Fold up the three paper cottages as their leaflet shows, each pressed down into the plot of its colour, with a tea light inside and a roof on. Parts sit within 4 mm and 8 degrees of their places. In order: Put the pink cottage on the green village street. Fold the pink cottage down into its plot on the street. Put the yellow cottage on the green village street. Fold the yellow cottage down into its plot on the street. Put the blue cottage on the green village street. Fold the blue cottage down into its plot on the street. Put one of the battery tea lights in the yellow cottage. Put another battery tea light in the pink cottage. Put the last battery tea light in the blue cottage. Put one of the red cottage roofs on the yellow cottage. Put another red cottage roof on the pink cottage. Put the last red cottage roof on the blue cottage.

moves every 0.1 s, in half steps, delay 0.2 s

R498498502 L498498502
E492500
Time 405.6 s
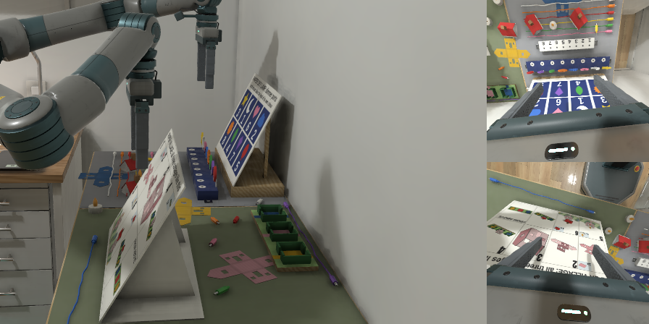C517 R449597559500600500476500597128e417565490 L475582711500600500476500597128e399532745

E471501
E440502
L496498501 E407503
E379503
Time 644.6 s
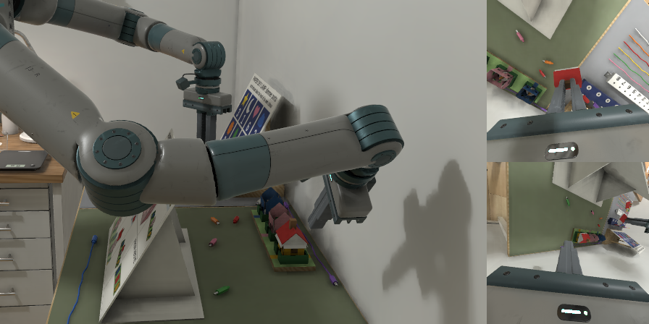C517 R536602492485576564483435574000e463562435 L482617632500600501422500562013e419538691

L560496430501534498500
L562498426501534498500
L563502425500532500500
L563504425500532500500
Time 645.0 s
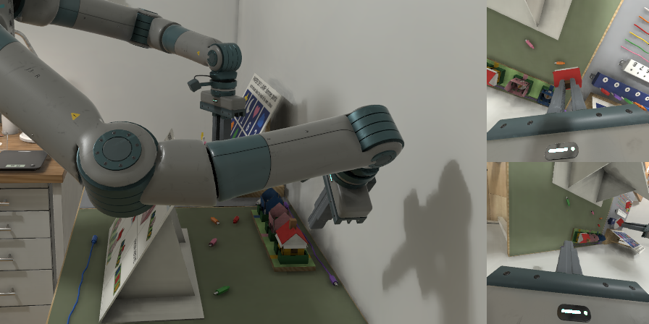C517 R537603492485576564483435574000e463562435 L491616624500600501435500576013e430538683

L563502425501532498500
L563500425501534498500
L563498425501534498500
L563500425501534498500
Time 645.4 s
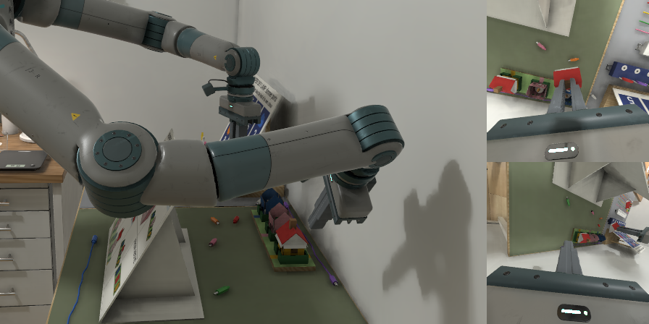C517 R537603492485576564483435574000e463562435 L503617610500600501452499587013e442538671

L562502426499534497500
L560504430499532497500
L565504441500530500500
L569506451500526500500
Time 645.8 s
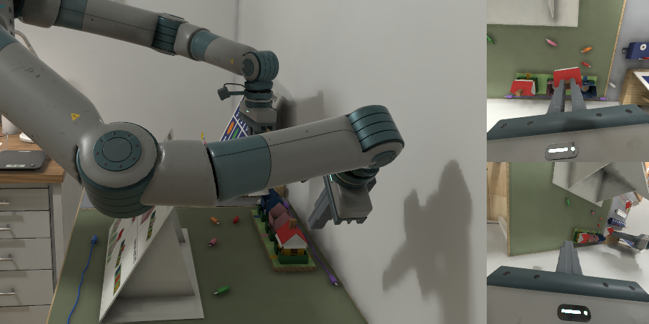C517 R537603492485576564483435574000e463562434 L514618598500600501469499595013e451538658

L566510472501522498500
L559516488
L543518501499508497500
L526518505499504497500
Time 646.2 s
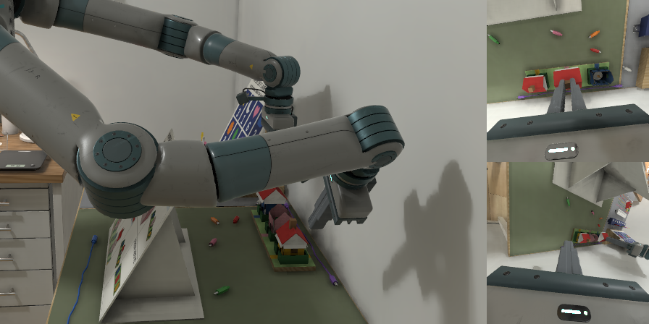C517 R537603492485576564483435574000e463562434 L525619591500600501484499599013e459538644

L511512505
hold
hold
hold
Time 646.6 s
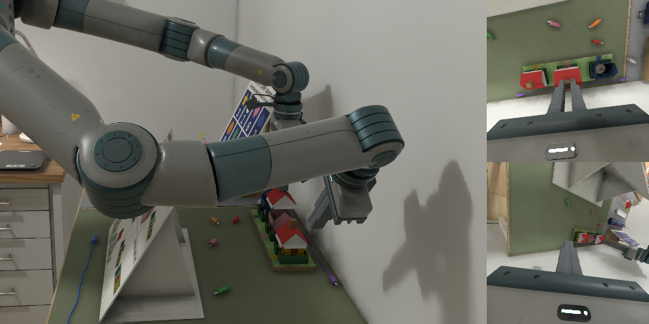C517 R537603492485576564483435574000e463562434 L530622591500600501486499599013e460540639

hold
hold
hold
L496498505
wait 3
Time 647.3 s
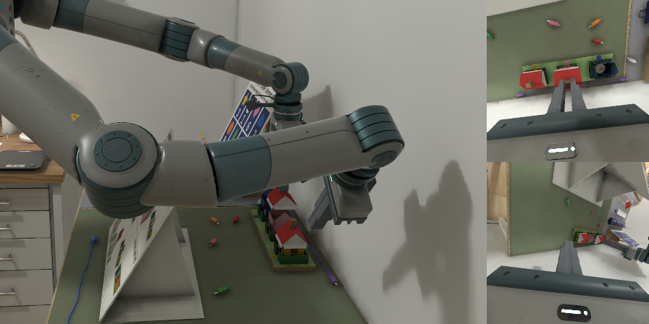C517 R537603492485576564483435574000e463562434 L530622591501600501486499599013e460540639

hold
L497498501
hold
L499500502
L499502502
L499504502
L499504502
L497504501
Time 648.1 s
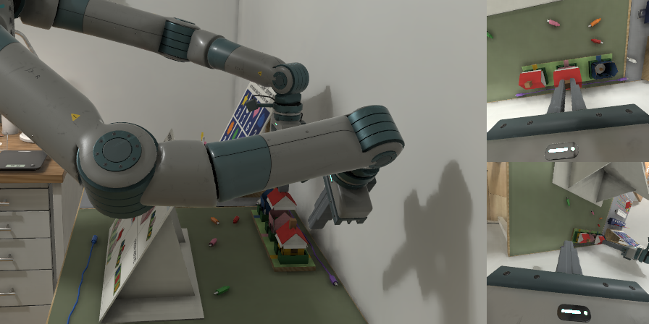C517 R537603492485576564483435574000e463562434 L530623591501600501486500599013e460540639

L497504501
L497504501
L497504501
L497504501
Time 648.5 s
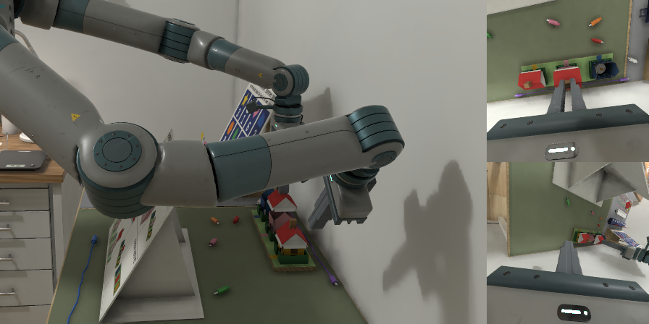C517 R537603492485576564483435574000e463562434 L530624591501600501486499599013e460541639

L497504501
L497506501
L497506501
L497506501
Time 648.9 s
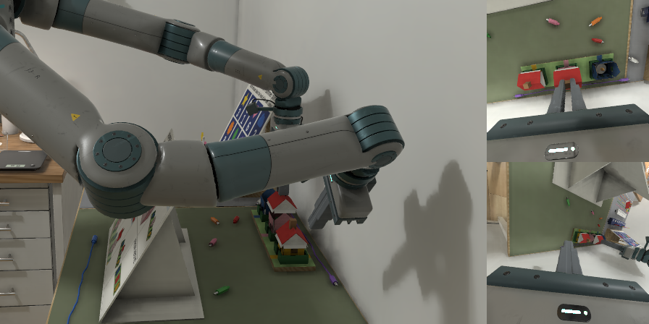C517 R537603492485576564483435574000e463562434 L530625591501600501486499599013e460541638

L497506501
L497506501
L497508501
L497508501
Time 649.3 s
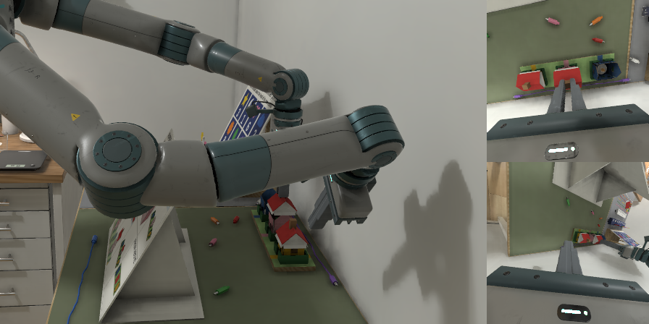C517 R537603492485576564483435574000e463562434 L530626591501600501486499599013e460542638

L497510501
L497508501
L497506501
L497498501
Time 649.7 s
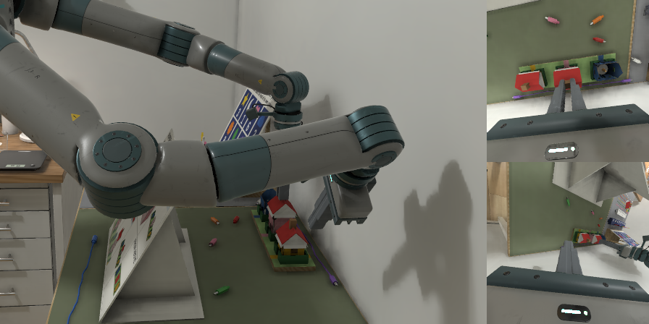C517 R537603492485576564483435574000e463562434 L530628591501600501486499599013e460543637

hold
L497492503
hold
hold
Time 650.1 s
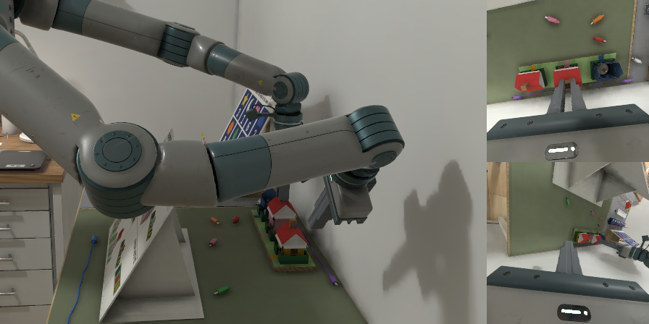C517 R537603492485576564483435574000e463562434 L531628591501600501486499599013e460543637

hold
hold
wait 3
L497498503
hold
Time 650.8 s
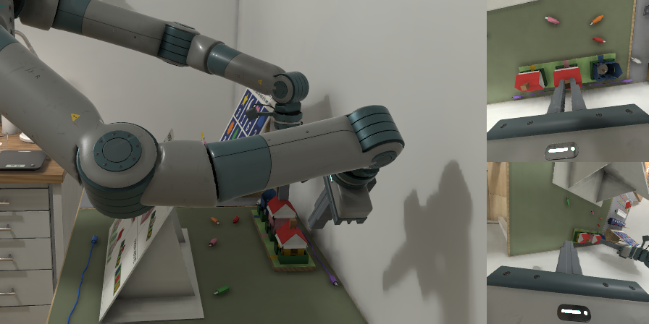C517 R537603492485576564483435574000e463562434 L530628591501600501486499599013e460543638

L497500503
hold
L495502502
hold
L496504500
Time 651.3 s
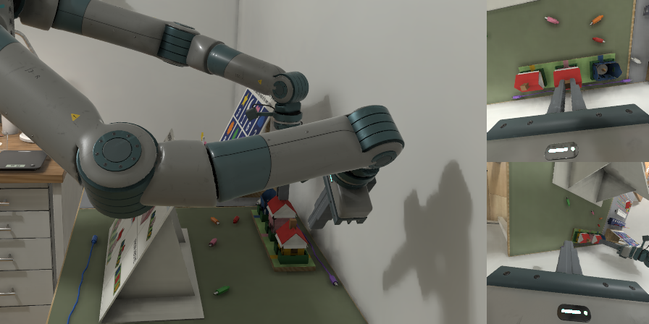C517 R537603492485576564483435574000e463562434 L530628592501600501486499599013e460543638

L497506501499500502500
L497508501
L497504501
L495504502
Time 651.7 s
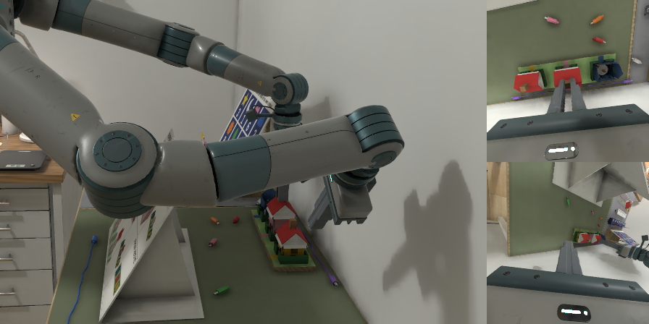C517 R537603492485576564483435574000e463562434 L530629591500600501486499599013e460543637

L497504503
hold
L498502504
L498504504
